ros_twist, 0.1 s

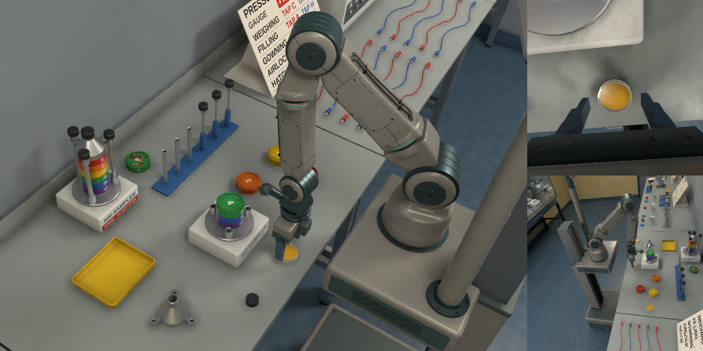R 315 95 38, 0 0 -100, 0 -100 0, 74. Base. Camera -51 996 1249, 32 -63 -71, -85 -52 8

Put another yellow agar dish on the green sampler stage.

twist: {linear: {x: -0.008, y: 0.004, z: -0.045}, angular: {x: 0.00, y: 0.00, z: 0.04}}
gripper: {position: 0.070}
cmd_vel: {linear: {x: 0.000, y: 0.000}, angular: {z: 0.00}}
